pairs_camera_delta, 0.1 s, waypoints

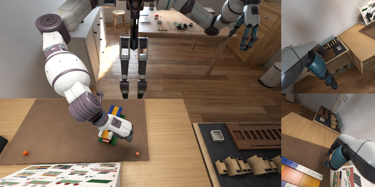R -86 203 645, -6 66 75, 97 21 -11, 8, tips 21 38 153, 23 78 155, 9 54 93. L 531 -292 755, -6 66 75, -6 -75 66, 119, tips 21 13 152, 30 -130 154, 6 -130 154. Base. Camera 748, 6 -67 -74

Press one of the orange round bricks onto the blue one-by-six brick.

R: position x=+48 y=+47 z=+11 rotation rx=-0.3 ry=+0.3 rz=+1.3 grip=+1 thumb thumb_x=+0 thumb_y=+0 thumb_z=+0 index index_x=-1 index_y=+0 index_z=+0 middle middle_x=+0 middle_y=+0 middle_z=+0 | L: position x=-1 y=+0 z=+0 rotation rx=-0.1 ry=+0.0 rz=+0.0 | base forward=+0 left=-1 turn_left=+0.0
